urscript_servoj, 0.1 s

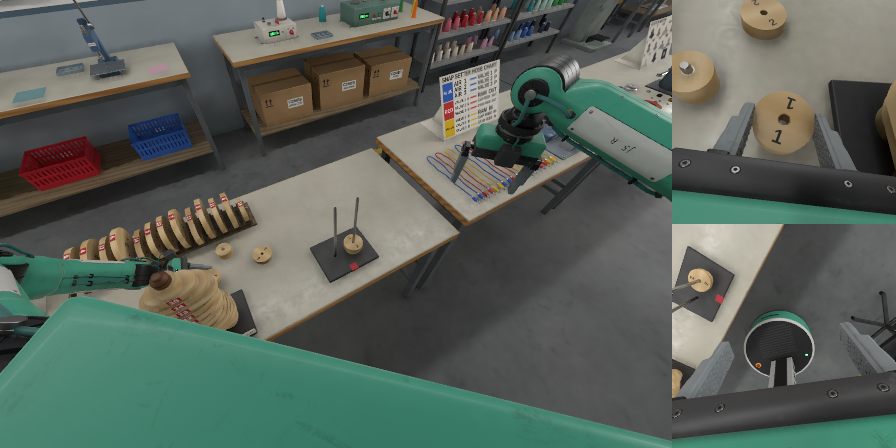R joints 83 41 -76 97 -94 100 -120, 611 -208 1234, 0 0 -100, -9 -100 0, 110. L joints 33 66 -98 59 11 46 -143, 423 540 798, 43 -63 -65, -83 -56 0, 59. Torso joints 854. Base. Camera 128 18 1637, 59 13 -80, 22 -98 0
servoj([1.4434, 0.7175, -1.3178, 1.6995, -1.6430, 1.7456, -2.0929]) # right
rq_move(0) # right
servoj([0.5792, 1.1505, -1.7037, 1.0371, 0.1833, 0.8042, -2.5001]) # left
rq_move(117) # left
set_torso([0.854])
set_base([0.000, 0.000, 0.0000])

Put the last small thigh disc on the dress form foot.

servoj([1.4437, 0.7175, -1.3176, 1.6981, -1.6428, 1.7458, -2.0940]) # right
servoj([0.6993, 1.2248, -1.7729, 1.1789, 0.1649, 0.7402, -2.4162]) # left
rq_move(140) # left
set_base([0.000, 0.000, -0.0002])
